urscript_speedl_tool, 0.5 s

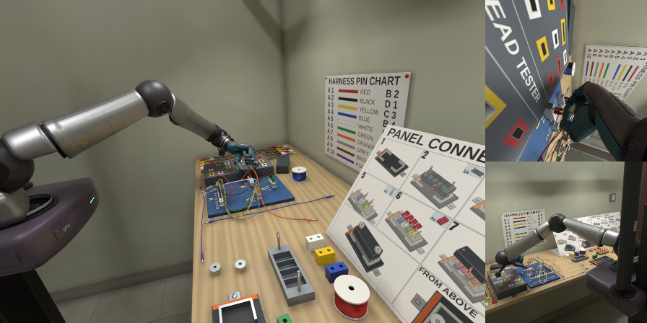R -13 342 793, 15 62 -77, 98 -2 18, 0, tips 18 41 105, 20 50 106, 7 43 64, -10 41 57, -22 41 52. Base. Camera 405, -4 35 94, 99 12 0

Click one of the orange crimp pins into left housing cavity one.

speedl(in_tool([0.006, -0.001, 0.000, 0.00, 0.00, 0.00]), a=5)
rq_move(255)
set_thumb([0.000, 0.000, 0.000])
set_index([0.000, 0.000, 0.000])
set_middle([0.000, 0.003, -0.003])
set_ring([-0.001, 0.003, -0.002])
set_little([-0.001, 0.002, -0.001])
set_base([0.000, 0.000, 0.000])
